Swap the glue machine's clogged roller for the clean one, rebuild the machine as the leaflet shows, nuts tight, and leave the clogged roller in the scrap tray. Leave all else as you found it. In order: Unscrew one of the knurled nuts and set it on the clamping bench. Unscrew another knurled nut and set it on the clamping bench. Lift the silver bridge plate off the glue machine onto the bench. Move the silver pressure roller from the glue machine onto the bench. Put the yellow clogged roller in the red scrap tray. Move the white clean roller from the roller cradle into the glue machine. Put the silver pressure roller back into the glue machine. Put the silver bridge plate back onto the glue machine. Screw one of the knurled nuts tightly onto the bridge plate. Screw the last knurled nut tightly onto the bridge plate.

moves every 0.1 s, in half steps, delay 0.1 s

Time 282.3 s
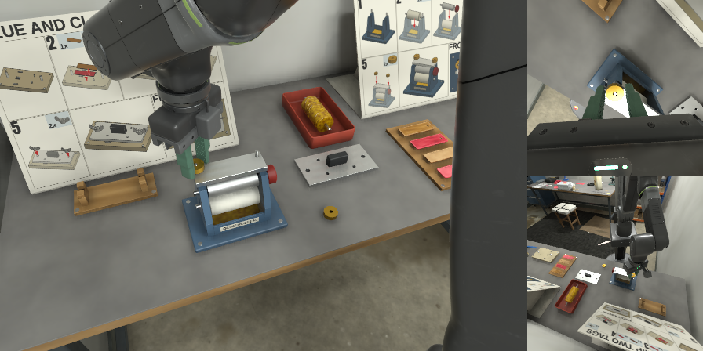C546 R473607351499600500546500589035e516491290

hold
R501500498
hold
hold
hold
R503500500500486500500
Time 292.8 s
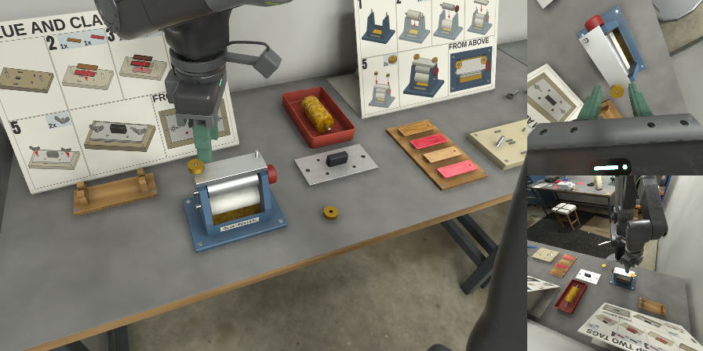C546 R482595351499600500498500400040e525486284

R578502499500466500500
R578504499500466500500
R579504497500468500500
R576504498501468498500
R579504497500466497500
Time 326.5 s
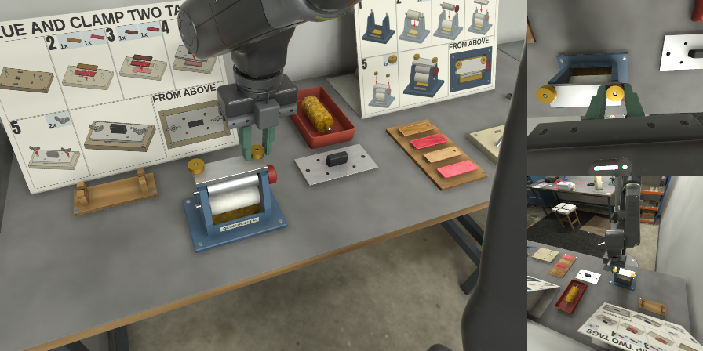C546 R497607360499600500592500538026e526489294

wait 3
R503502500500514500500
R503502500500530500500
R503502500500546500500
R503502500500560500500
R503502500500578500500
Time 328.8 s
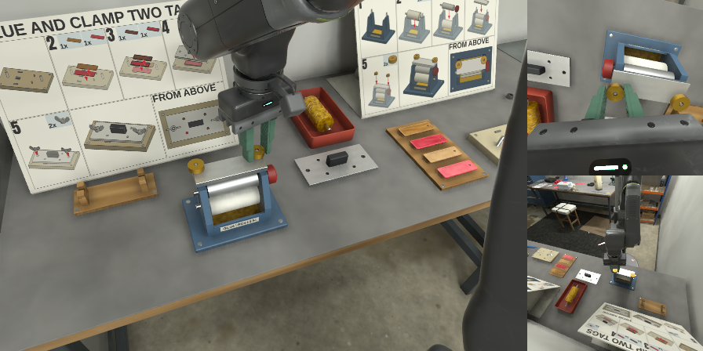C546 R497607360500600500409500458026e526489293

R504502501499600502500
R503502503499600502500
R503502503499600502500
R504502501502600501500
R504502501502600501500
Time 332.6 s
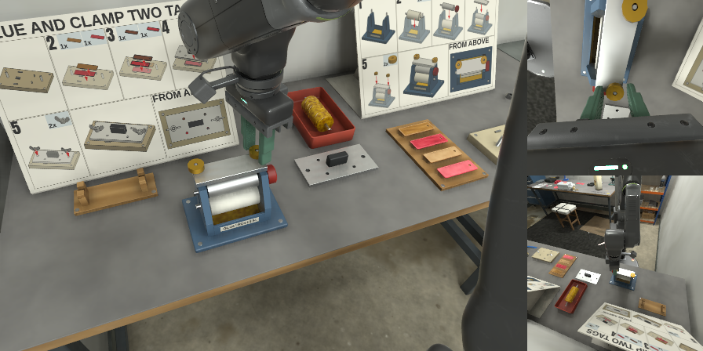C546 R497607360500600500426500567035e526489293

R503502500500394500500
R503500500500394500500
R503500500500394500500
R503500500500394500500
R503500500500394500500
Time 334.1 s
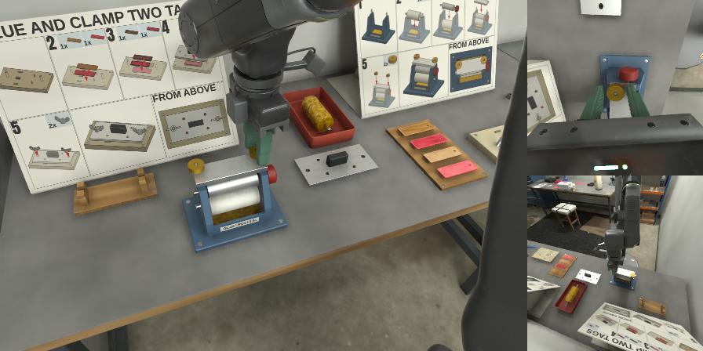C546 R497607360500600500562500421035e526489294

R503500500502394501500
R504502498502394501500
R504500498500398500500
R503500500500412500500
R502500501500432500500
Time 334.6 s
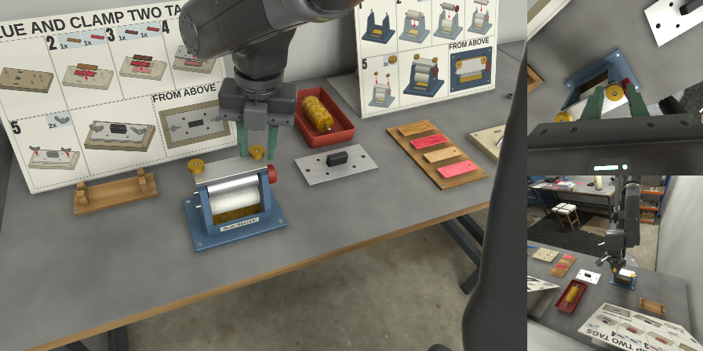C546 R497607359500600500600500506035e526489294

R503502500500460500500
hold
hold
R503500500502502501465
hold
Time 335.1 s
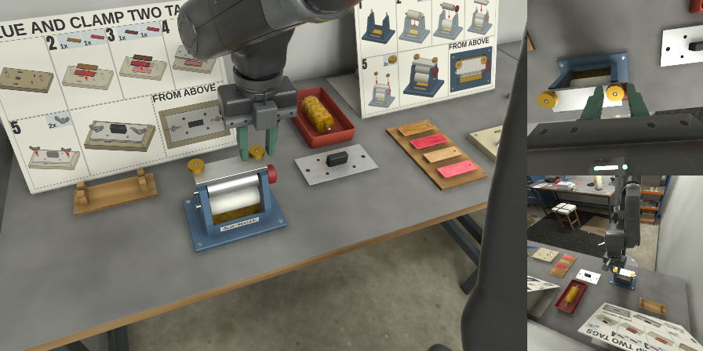C546 R497607360500600500595500530035e526489294

R503500500500500500500
hold
hold
hold
hold
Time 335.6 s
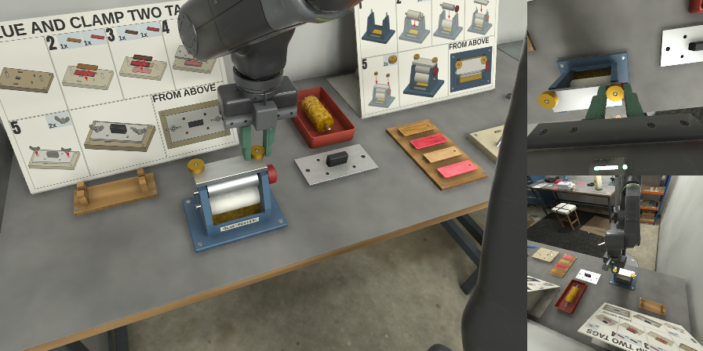C546 R497607360500600500595500530025e526489294

hold
R504500501500514500500
R504502501500530500500
R503502500500546500500
R503502500500560500500
R503502500499580502500
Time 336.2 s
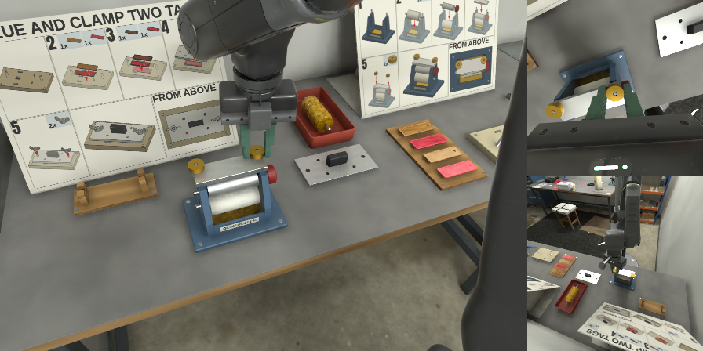C546 R497607360500600500600500498025e526489294

R503502500499594502500
R503502500500600500500
R503500500500602500500
R503500500500602500500
R503500500500602500500
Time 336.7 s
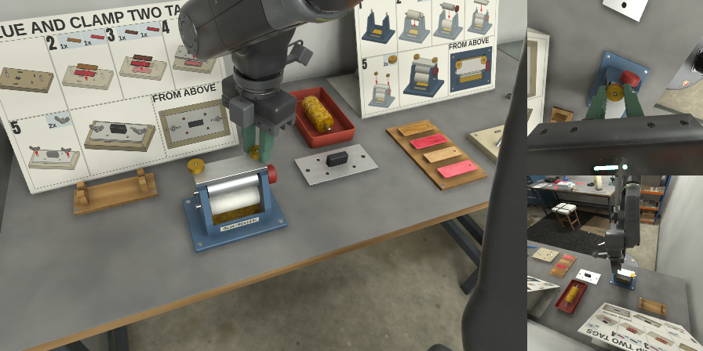C546 R497607360500600500559500419025e526489294

R503500500500602500500
R503500500500604500500
R503500500500604500500
R503500500500602500500
R503500500499602502500
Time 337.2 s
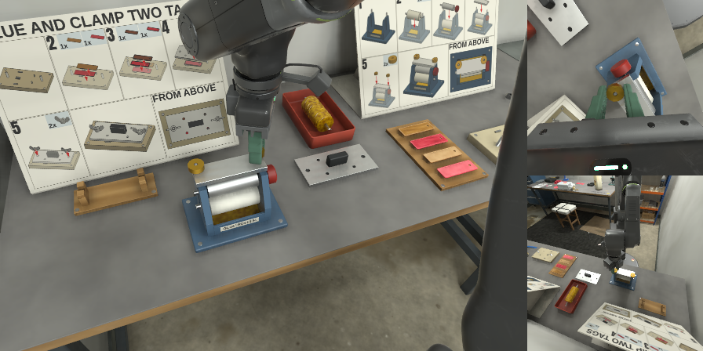C546 R497607360500600500468500405025e526489294

R503500500499604502500
R503500500499604502500
R503500500499602502500
R504500501499600502500
R504500501499596502500
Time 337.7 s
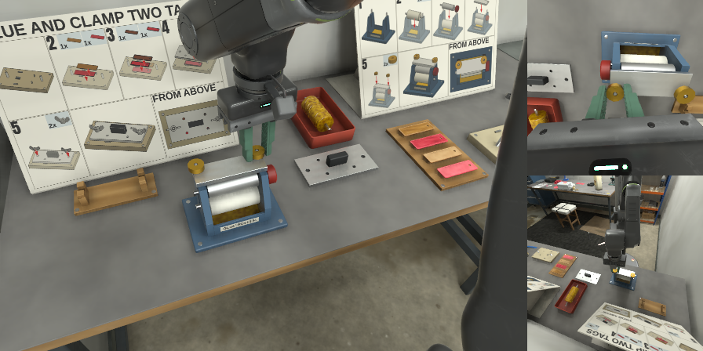C546 R497607360500600500404500471025e526489294

R504500501500590500500
R503500500500586500500
R504500501500582500500
R504500501500578500500
R504500501500574500500
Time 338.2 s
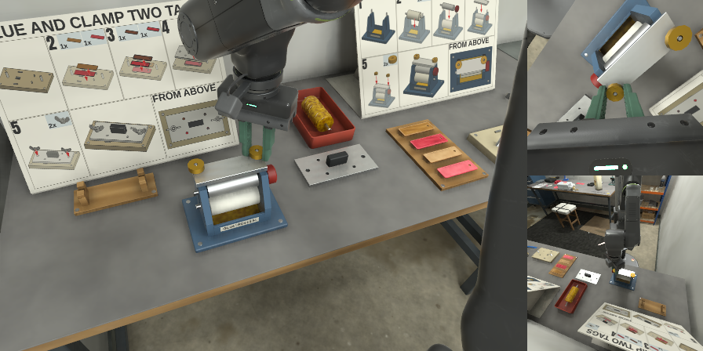C546 R497607360500600500411500546025e526489294

R504500501500568500500
R504500501500564500500
R504500501500560500500
R504500501500554500500
R504500501500550500500
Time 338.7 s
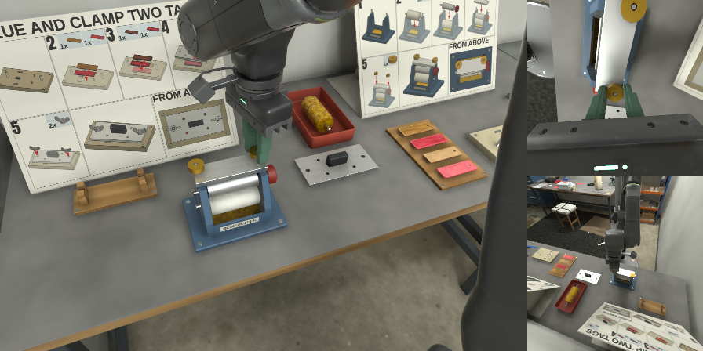C546 R497607360500600500450500586025e526489294

R504500501500548500500
R504500501500546500500
R504500501500542500500
R504500501500540500500
R504500501500540500500
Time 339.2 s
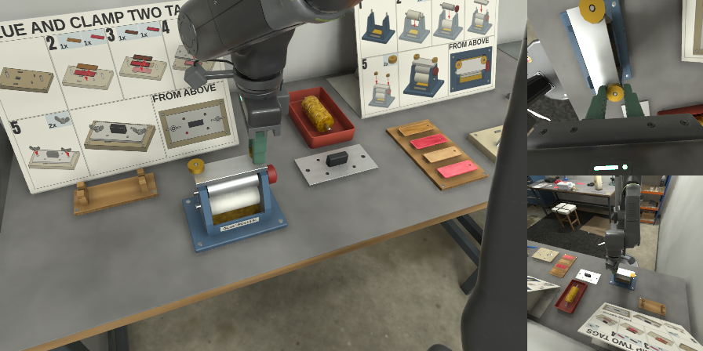C546 R497607360500600500486500599025e526489294

R504500501500538500500
R504500501500526500500
hold
hold
R504500501500516500500
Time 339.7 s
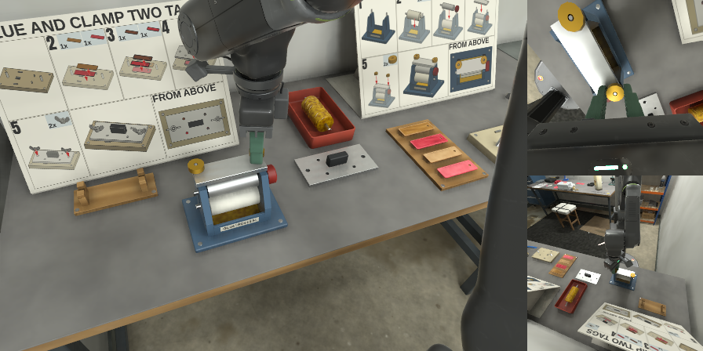C546 R497607360500600500503500600025e526489294

R504500501500530500500
R503500500500536500500
R502500501502534501500
R502500501502532501500
R504500501500530500500
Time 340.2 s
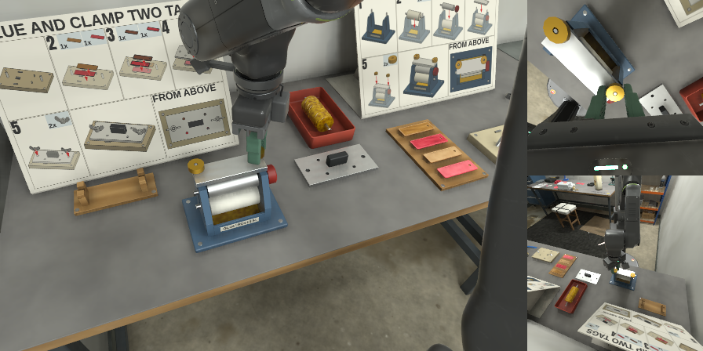C546 R497607359499600500530500595026e526489294

R504500501500518500500
R504500501500508500500
hold
hold
R502500501500514500500
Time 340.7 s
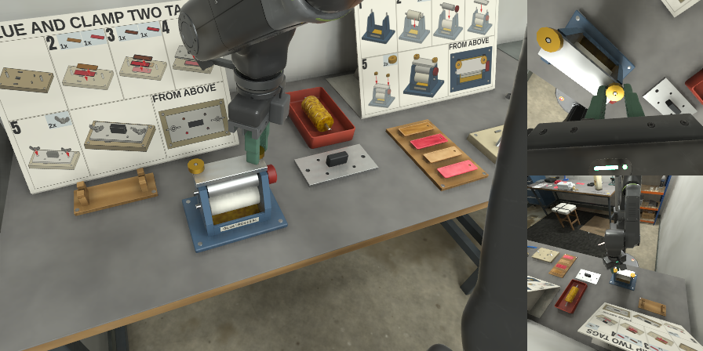C546 R497607359500600500538500592026e526489294

R502500501500526500500
R503500503502532501500
R504500501502532501500
R504500501500532500500
R504500501500528500500
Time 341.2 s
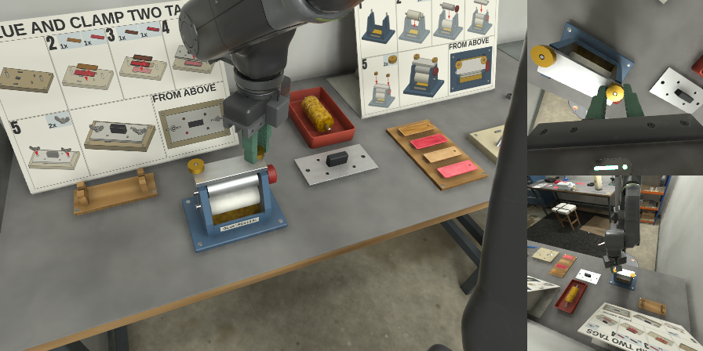C546 R497607359499600500562501579024e526489294

R504500501500516500500
hold
R504500501500504500500
hold
R504500501500502500521
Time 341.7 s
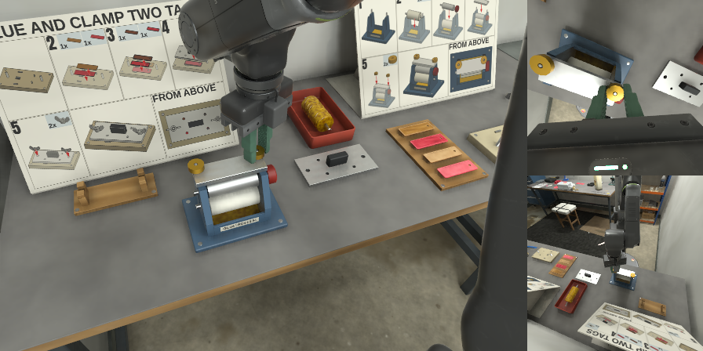C546 R497607359499600500567501574024e526489294

hold
hold
hold
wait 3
R503488500500498500504
R503474500500496500511
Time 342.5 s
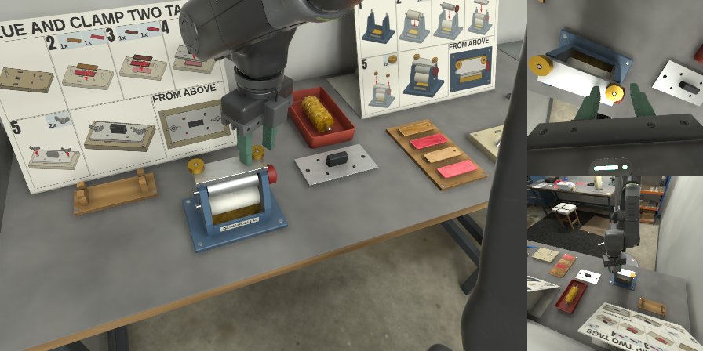C546 R497607360500600500567500574045e527489293

R504460498500492500500
R504450498500488500513
R505436491502484501500
R507430480500478500509
R513436464500472500500
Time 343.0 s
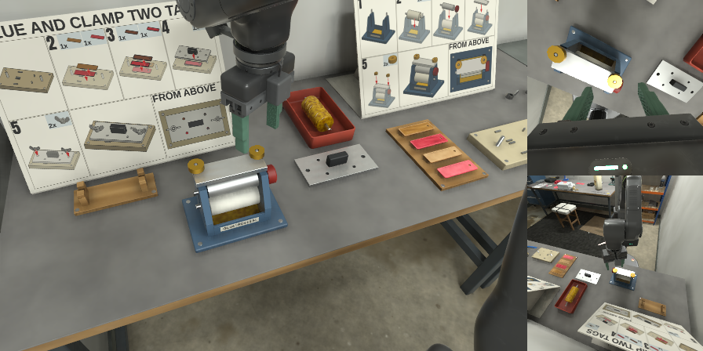C546 R497593358499600500559500581077e532484285

R516448451500466500506
R519460439500464500500
R520468435500466500507
R520472435497466500500
R520474438497466500505
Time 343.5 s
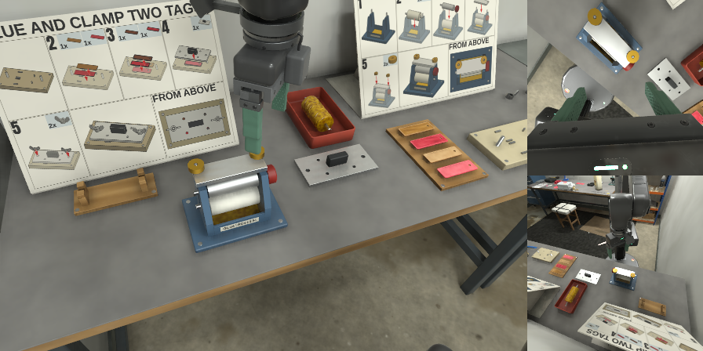C546 R501581343499600501531499595090e542478269

R517478444500468500500
R516480448500472500503
R514484454500476500500
R512486462500480500500
R509488471497486500500
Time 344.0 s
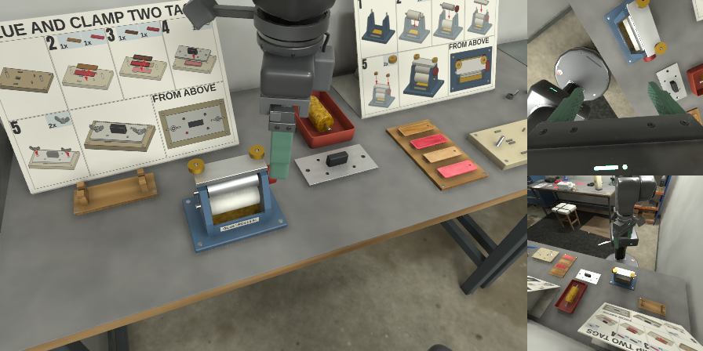C546 R505575329500600501504499600098e551476257

R508492478497490500500
R506498490500494500500
R505500497500498500505
hold
hold
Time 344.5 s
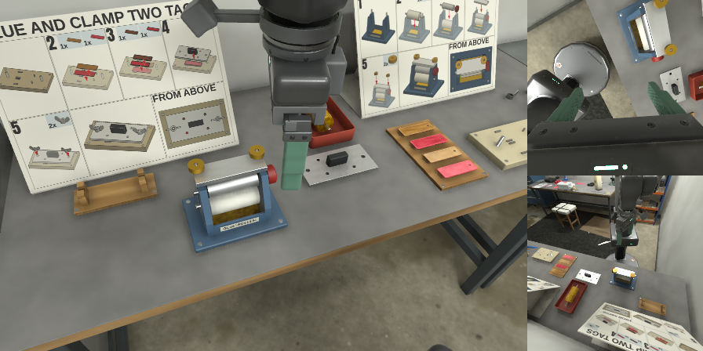C546 R506574325500600500497500600098e553476255

hold
R503500500500500500497
hold
hold
R504500501500500500507
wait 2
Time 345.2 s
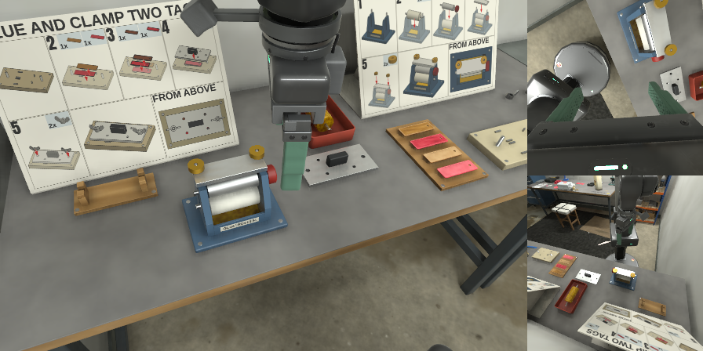C546 R506574326500600500497500600100e553476255

R503502500
hold
hold
hold
hold
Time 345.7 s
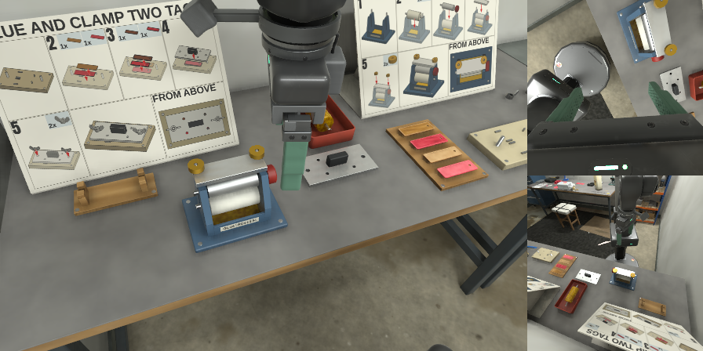C546 R506574326500600500497500600100e553476255

hold
hold
hold
hold
hold
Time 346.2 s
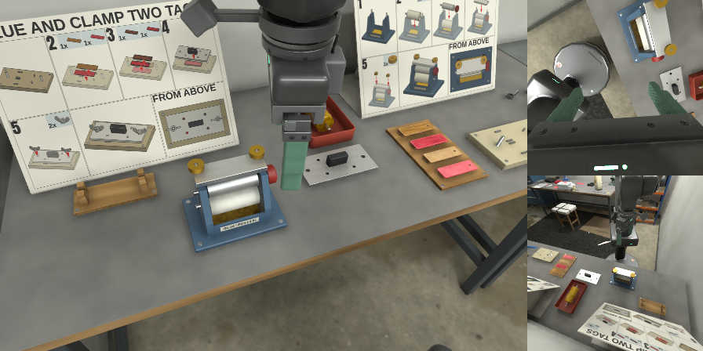C546 R506574326500600500497500600100e553476255

done
